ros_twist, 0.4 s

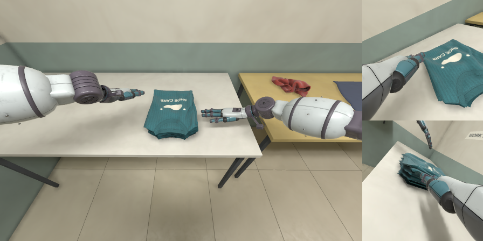R 693 -231 828, 7 26 -96, 39 88 26, 35, tips 73 128 92, 37 177 120, 6 190 126. L 665 237 974, -3 -19 -98, -100 4 2, 35, tips 73 -128 92, 37 -177 120, 6 -189 126. Base. Head 0 49. Camera 189 0 1449, 66 0 -75, 0 -100 0

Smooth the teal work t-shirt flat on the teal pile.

right_twist: {linear: {x: 0.023, y: 0.018, z: -0.033}, angular: {x: 0.00, y: -0.02, z: 0.00}}
right_gripper: {position: 0.035}
right_thumb: {thumb_x: 0.000, thumb_y: 0.000, thumb_z: 0.000}
right_index: {index_x: 0.000, index_y: 0.000, index_z: 0.000}
right_middle: {middle_x: 0.000, middle_y: 0.000, middle_z: 0.000}
left_twist: {linear: {x: -0.010, y: 0.029, z: -0.013}, angular: {x: 0.06, y: -0.08, z: -0.14}}
left_gripper: {position: 0.036}
left_thumb: {thumb_x: -0.004, thumb_y: -0.001, thumb_z: -0.001}
left_index: {index_x: 0.000, index_y: 0.000, index_z: 0.000}
left_middle: {middle_x: 0.000, middle_y: 0.000, middle_z: 0.000}
cmd_vel: {linear: {x: 0.000, y: 0.000}, angular: {z: 0.000}}
head: {pan: 0.00, tilt: 0.00}
